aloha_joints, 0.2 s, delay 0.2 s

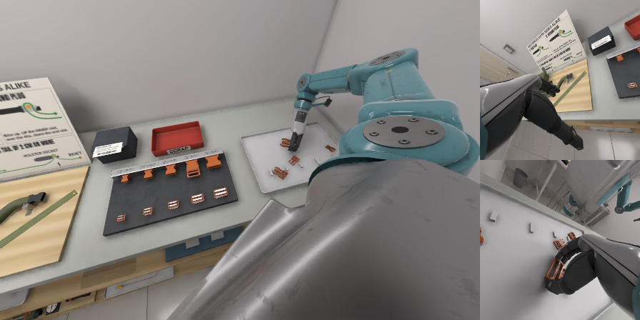R joints 72 84 -101 61 131 -88 -143, 267 -574 19, 0 1 -100, -32 95 1, 46, tips 15 17 124, 23 77 125, 7 77 124. L joints 52 36 -24 129 41 -115 44, 462 227 227, 0 0 -100, -100 0 0, 96, tips 15 12 123, 21 -106 124, 4 -106 125. Torso joints 329. Base. Head -49 52. Camera 110 -56 529, 41 -47 -78, -75 -66 0
[0.904, 0.631, -0.421, 2.252, 0.714, -2.008, 0.766, 1.00, 0.015, 0.012, 0.123, 0.021, -0.106, 0.124, 0.004, -0.106, 0.125, 1.262, 1.463, -1.758, 1.067, 2.294, -1.536, -2.500, 0.47, 0.015, 0.017, 0.124, 0.023, 0.077, 0.125, 0.007, 0.077, 0.124, 0.329, 0.000, 0.000, 0.000, -0.850, 0.899]

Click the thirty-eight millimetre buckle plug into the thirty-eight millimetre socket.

[0.907, 0.629, -0.423, 2.251, 0.714, -2.010, 0.766, 1.00, 0.015, 0.012, 0.123, 0.021, -0.106, 0.124, 0.004, -0.106, 0.125, 1.255, 1.454, -1.762, 1.053, 2.305, -1.540, -2.511, 0.64, 0.015, 0.006, 0.124, 0.024, 0.084, 0.125, 0.007, 0.084, 0.126, 0.329, 0.000, 0.000, 0.000, -0.850, 0.899]
